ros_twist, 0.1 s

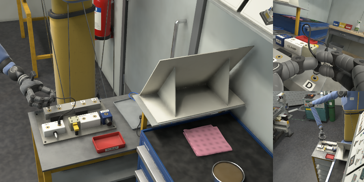R 662 -565 95, 97 19 -15, 21 -97 15, 0, tips 0 -13 160, 15 5 159, -15 12 161. Base. Camera 1937 -1088 1116, -63 52 -57, 60 80 6

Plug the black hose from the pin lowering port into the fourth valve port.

twist: {linear: {x: 0.012, y: 0.000, z: -0.029}, angular: {x: 0.00, y: 0.00, z: 0.00}}
gripper: {position: 0.000}
thumb: {thumb_x: 0.000, thumb_y: 0.000, thumb_z: 0.000}
index: {index_x: 0.000, index_y: 0.000, index_z: 0.000}
middle: {middle_x: 0.000, middle_y: 0.000, middle_z: 0.000}
cmd_vel: {linear: {x: 0.000, y: 0.000}, angular: {z: 0.00}}
